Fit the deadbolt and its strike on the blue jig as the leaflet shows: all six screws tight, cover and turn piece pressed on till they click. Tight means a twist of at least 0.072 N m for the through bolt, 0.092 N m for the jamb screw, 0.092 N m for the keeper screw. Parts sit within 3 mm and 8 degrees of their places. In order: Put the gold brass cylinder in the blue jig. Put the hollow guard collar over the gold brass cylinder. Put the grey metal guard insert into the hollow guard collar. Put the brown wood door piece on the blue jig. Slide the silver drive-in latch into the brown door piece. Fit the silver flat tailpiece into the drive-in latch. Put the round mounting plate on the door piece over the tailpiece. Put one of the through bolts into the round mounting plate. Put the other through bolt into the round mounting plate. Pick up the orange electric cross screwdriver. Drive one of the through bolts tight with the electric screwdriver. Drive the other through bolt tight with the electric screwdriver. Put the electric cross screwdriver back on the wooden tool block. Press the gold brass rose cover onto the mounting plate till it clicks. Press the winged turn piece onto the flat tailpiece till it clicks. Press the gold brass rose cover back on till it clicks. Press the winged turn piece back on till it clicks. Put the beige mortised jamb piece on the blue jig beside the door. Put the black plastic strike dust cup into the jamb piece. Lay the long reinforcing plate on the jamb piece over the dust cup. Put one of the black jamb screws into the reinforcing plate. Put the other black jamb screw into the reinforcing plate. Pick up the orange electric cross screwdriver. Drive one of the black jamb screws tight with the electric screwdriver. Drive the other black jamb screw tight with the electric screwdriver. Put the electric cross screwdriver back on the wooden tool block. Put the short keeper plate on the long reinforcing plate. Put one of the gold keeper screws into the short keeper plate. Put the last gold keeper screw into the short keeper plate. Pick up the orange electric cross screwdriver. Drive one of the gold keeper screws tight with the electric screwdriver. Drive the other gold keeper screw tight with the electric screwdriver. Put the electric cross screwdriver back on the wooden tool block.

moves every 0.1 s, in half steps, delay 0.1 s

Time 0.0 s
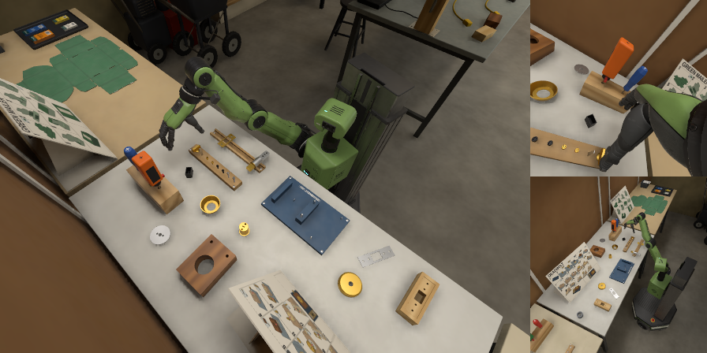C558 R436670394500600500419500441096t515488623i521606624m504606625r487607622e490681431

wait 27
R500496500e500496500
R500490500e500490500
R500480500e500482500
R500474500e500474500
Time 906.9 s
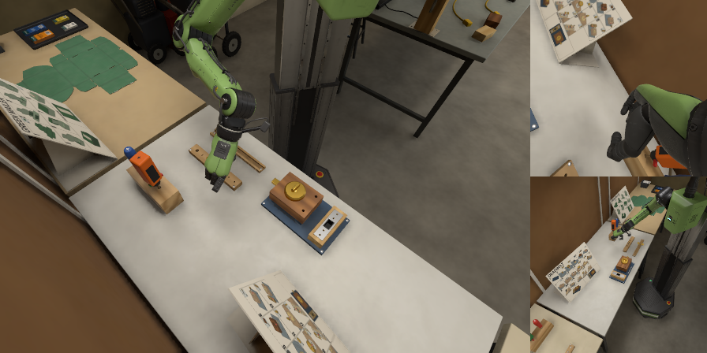C558 R469663351481598506468500405023t516520606i517573607m506544574r490540566e450608435

B500500478
R501498497 B500500489
R503498497501498502500 B495500497
B484500500
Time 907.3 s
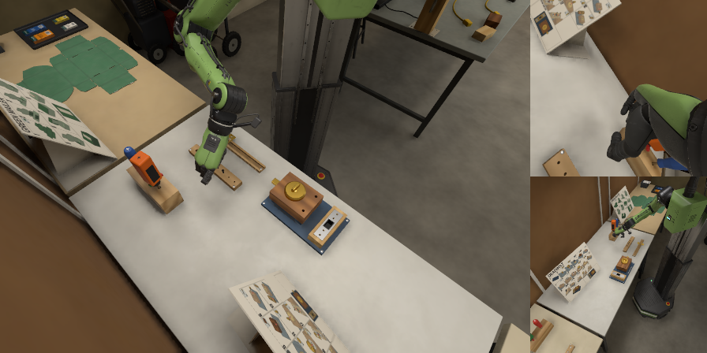C558 R464663356481598508464500407023t516520606i517573607m506544574r490540566e449609442

R501500502500500500500 B470500501
B457500500
B447500500
B440500499
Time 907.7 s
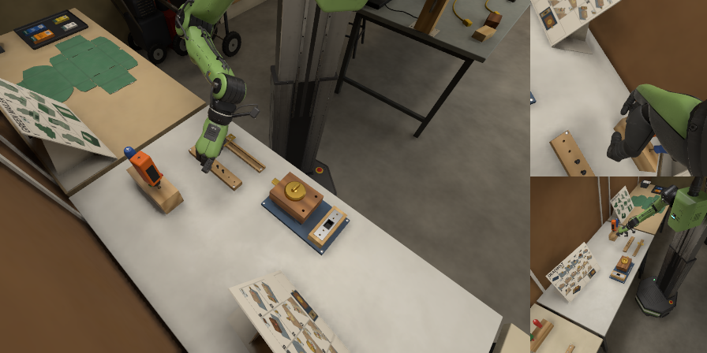C558 R462664372481598508464500407023t516520606i517573607m506544574r490540566e447609458

B436500499
B437500499
B441500499
B449500499
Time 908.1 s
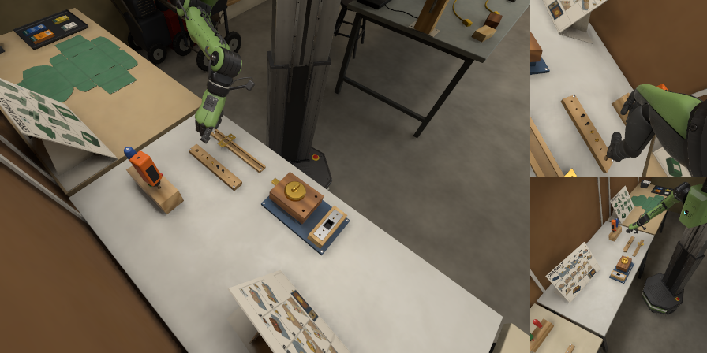C558 R459663395481598508463500407023t516520606i517573607m506544574r490540566e445609478

B460500500
B474500500
B488500501
B497500509
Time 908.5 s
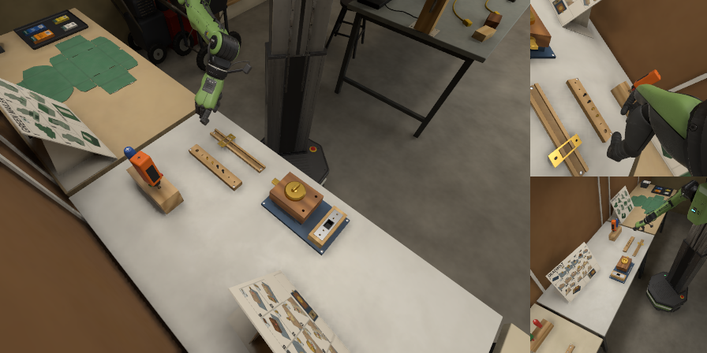C558 R456663411481598507463500407023t516520606i517573607m506544574r490540566e442609496

B501500526
R503500497 B501500545
R504498499 B500500555
B500500555
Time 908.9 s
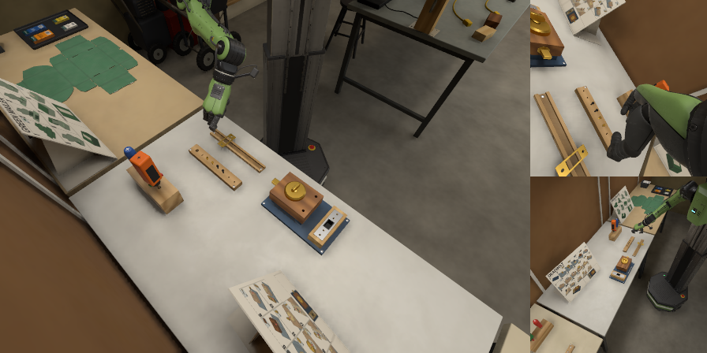C558 R467663401480598506474500404023t516520606i517573607m506544574r490540566e444609486

B500500545
B500500527
R498502501
R497500503
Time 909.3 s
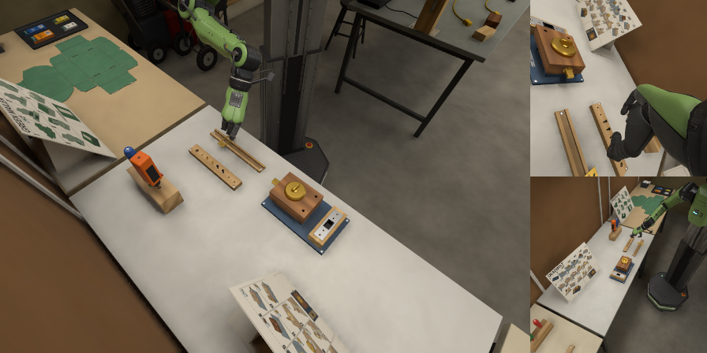C558 R477663395480598504482500402023t516520606i517573607m506544574r490540566e446609477

hold
hold
R502500499
hold
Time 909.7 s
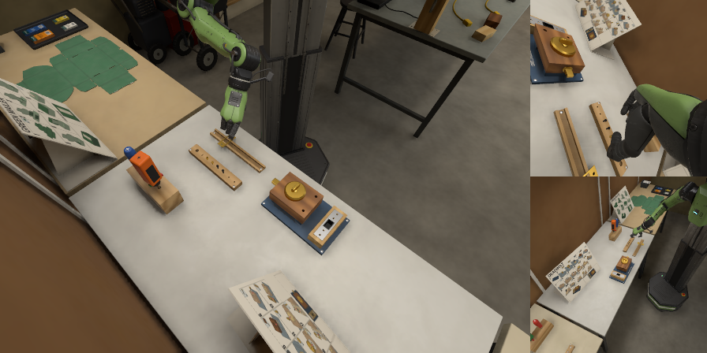C558 R477663396480598504482500402023t516520606i517573607m506544574r490540566e446609477

hold
hold
Rt500499501i500501502m500500501
Rt501495509i500508511m500501510
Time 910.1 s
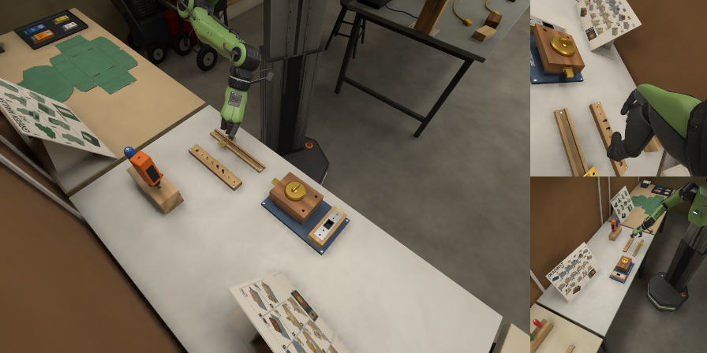C558 R476663396480598504482500402023t516520606i517573607m506544574r490540566e446609477

Rt502486516i502522516m499513533
Rt499476515i503531511m499543547
Rt497476508i505524504m501557537
Rt501481501i506509501m502549516
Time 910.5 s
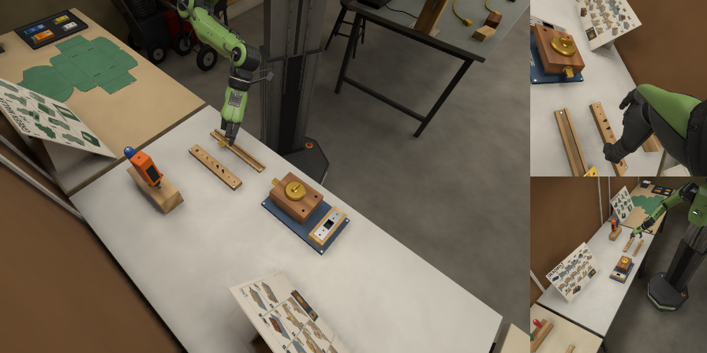C558 R476663396480598504482500402082t516497624i519606623m505581624r490540566e446609477

Rt499491499
hold
hold
R496506495500502500500t499508501i500492501m500492500
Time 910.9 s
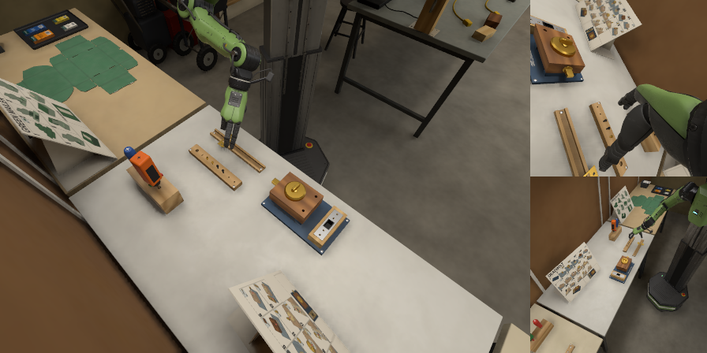C558 R477663396480598504482500402096t515488623i524606624m507606626r490540566e446609477

R491512490499504498500t500511501i500489501m500489500
R486520483499510496500t500513501i500487501m500489500
R483526478496514493500t500512500i500489500m500489500
R479532475494518489500t500512500i500489500m500488500
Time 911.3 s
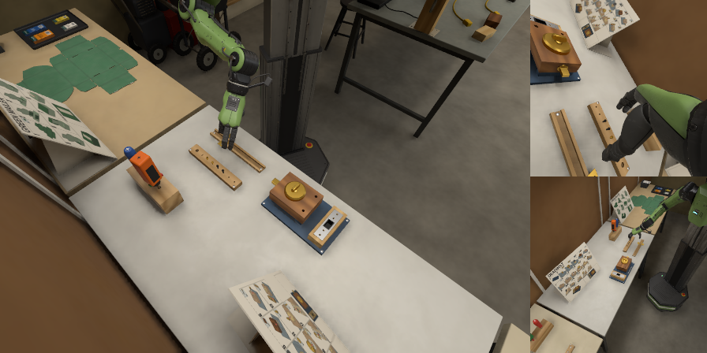C558 R475666393482598504477500403078t515501624i524592626m507594626r490540566e447610477

R477534474492518488500t500512500i500490500m500488500
R474540472489518487500t500512500i500489500m500488500
R471546469489516485500t500511500i500489500m500488500
R471552469489510487500t500509500i500488500m500487500
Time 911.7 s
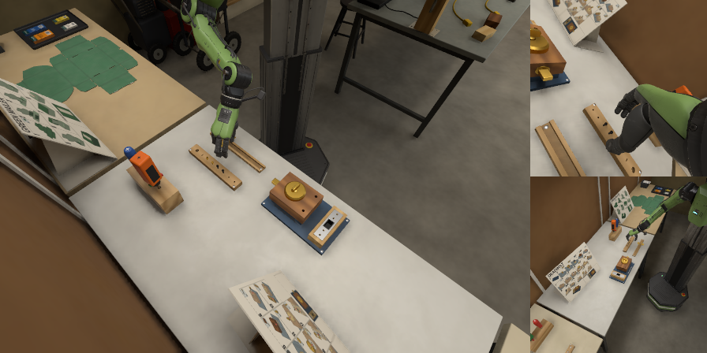C558 R469676387493600499463497407044t515517624i524577626m507577626r490540566e449612475

R474554471493504490500t500509500i500487500m500487500
R479552475496500493500t500510500i500488500m500489500
R485546478497498497500t500510500i500493500m500494500
R488534483t500502499i500497499m500497499
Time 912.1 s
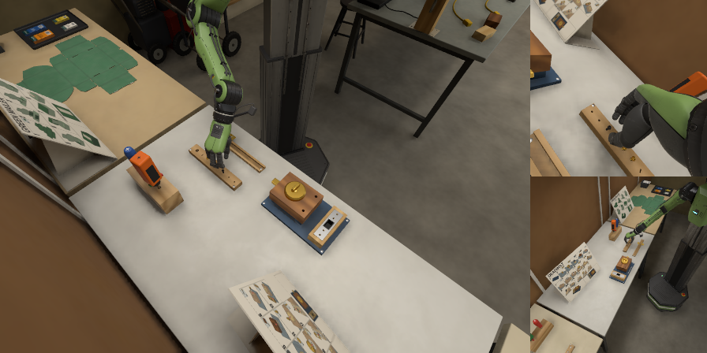C558 R465687381498600496462495408019t515529625i524562626m507563626r490540566e453615472

R492520488t500506498i499496498m499495498r500500498
R494508495t500500499i500499500m500499500r500500501
Rt500504500i500498500m500498500r500500499
Rt500504500i500498500m500498500r500500497
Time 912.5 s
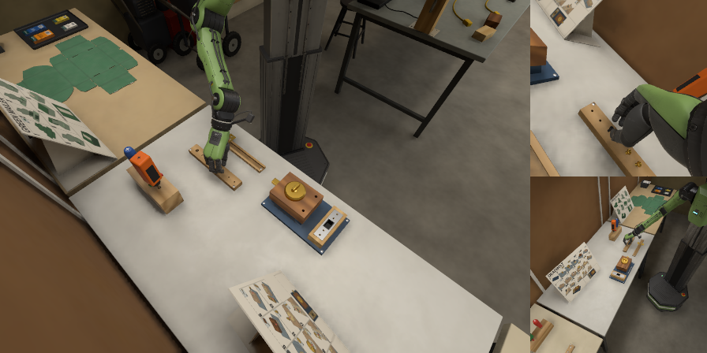C558 R464690380498600495462495407013t515532623i523560625m506560625r490540566e455616471

R500500500t500505499m500498499r500500497
Rt500499501i500502501m500502501r500500502
Rm500503501
hold
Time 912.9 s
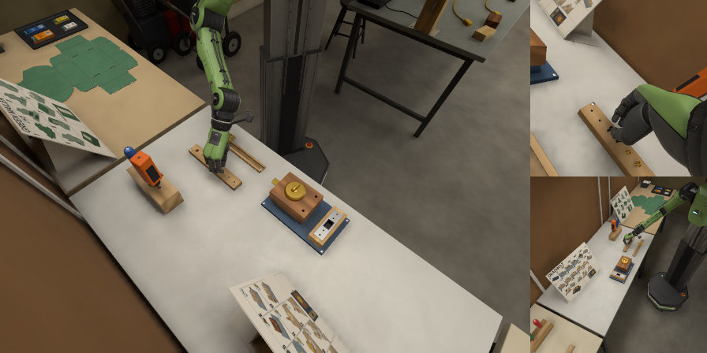C558 R464690380498600495462495407012t515533624i523560626m506560625r490540565e455616471

Ri500501500
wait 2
R502502499500498500500
R504504499
R504506501500496500500
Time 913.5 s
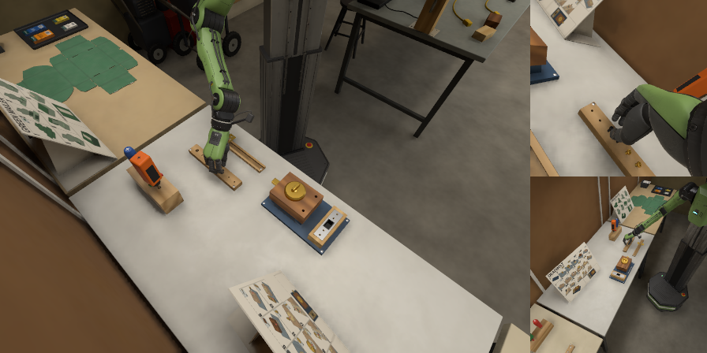C558 R465690379498600495463495407014t515532625i523561626m506561626r490540566e455616471

R504506501
R503508501500496500500
R502508499
R502510499500498500500
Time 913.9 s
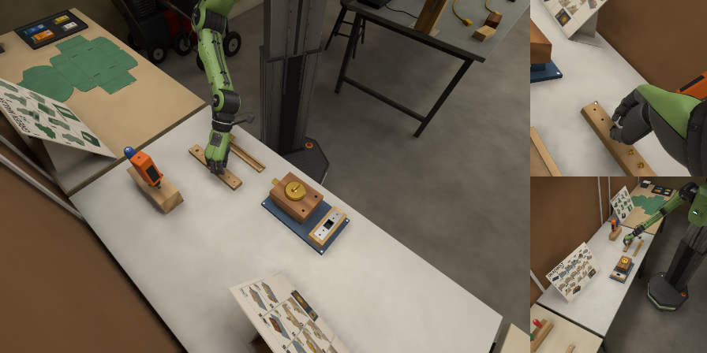C558 R465692380498600495465495406014t515532625i523561626m506561626r490540566e456617471

R502510499500498500500
hold
hold
hold
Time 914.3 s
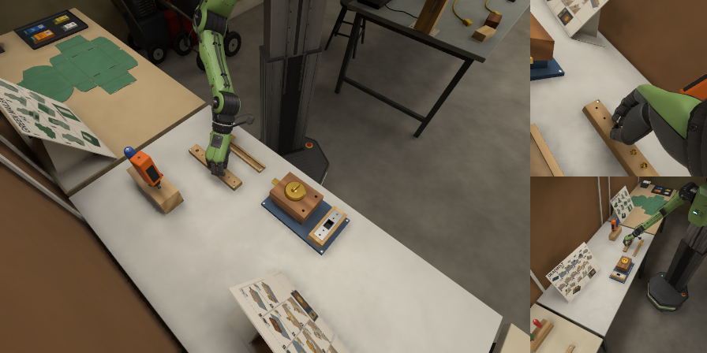C558 R465693379498600495466495406014t515532625i523561626m506561626r490540566e457618471

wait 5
R501502502
R499504503500498500500
hold
hold
hold
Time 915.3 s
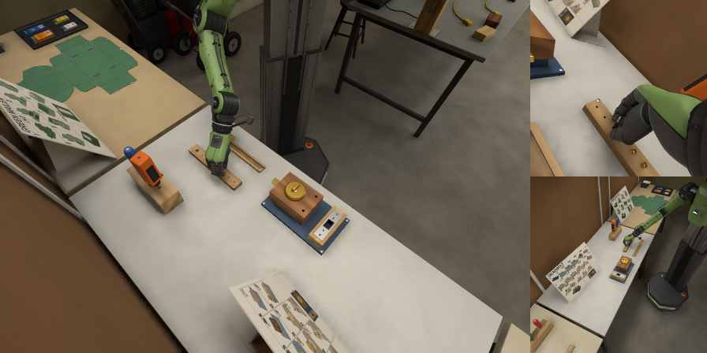C558 R465694380498600495467495406014t515532625i523561626m506561626r490540566e457618471

Rt500506500i500494500m500494500
hold
Rt500506500i500493500m500494500
Rt500505500i500493500m500494500
Rt500502499i500498499m500499499
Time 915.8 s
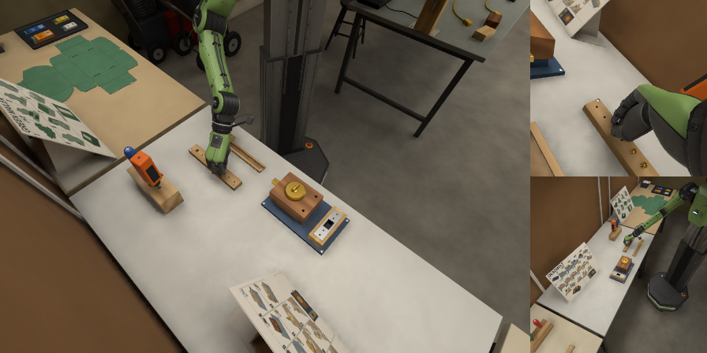C558 R465694380498600495467495406003t515538625i524555626m506555626r490540566e457618471

Rt500504498i499498498m500499498r500500498
Rr500500497
hold
Ri500499500r500500498
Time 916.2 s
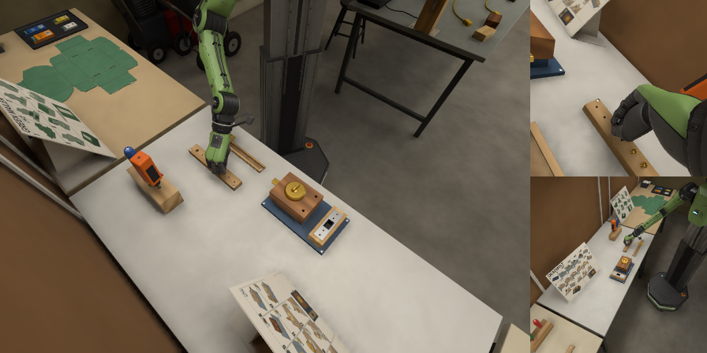C558 R465694380498600495467495406001t515538624i523554625m506555625r490541564e457618471

hold
hold
hold
hold
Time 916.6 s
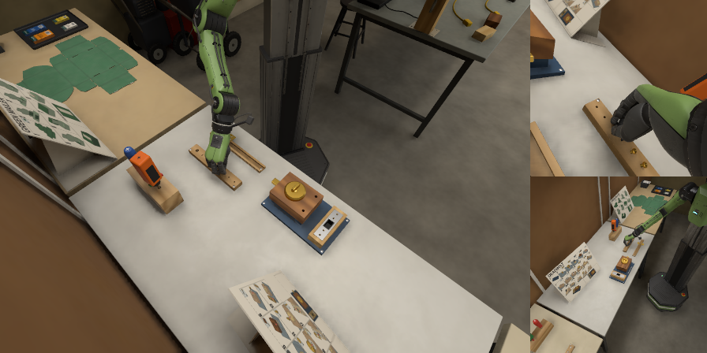C558 R465694380498600495467495406001t515539624i524555626m506555625r490541562e457618471

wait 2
R500496500500502500500
R500492500
R500488500500502500500
R501486502500504500500
